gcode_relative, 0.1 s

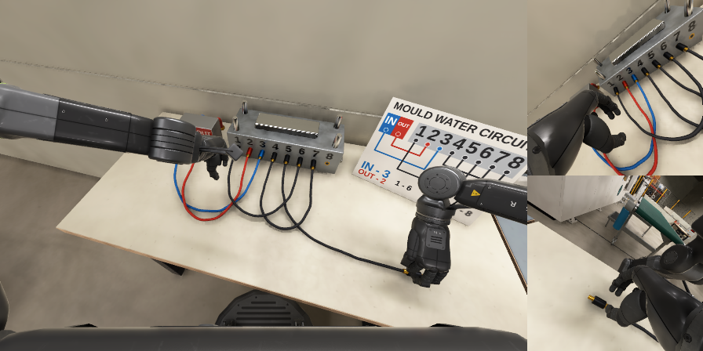R 199 -375 55, -9 -8 -99, -96 26 7, 24, tips 15 28 124, 24 68 125, 6 68 125, -10 40 65, -21 39 59. L 430 121 152, 1 0 -100, -98 17 0, 34, tips 15 -22 124, 24 -71 126, 6 -71 125, -10 -40 66, -21 -39 60. Base. Head 0 52. Camera 68 -1 591, 61 0 -79, 0 -100 0

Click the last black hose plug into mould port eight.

T1 G91 G1 X-0.4 Y-3.4 Z-8.1 A0.0 B0.0 C0.0 S15.9
T2 G91 G1 X0.0 Y0.0 Z0.0 A0.0 B0.0 C0.0 S34.1
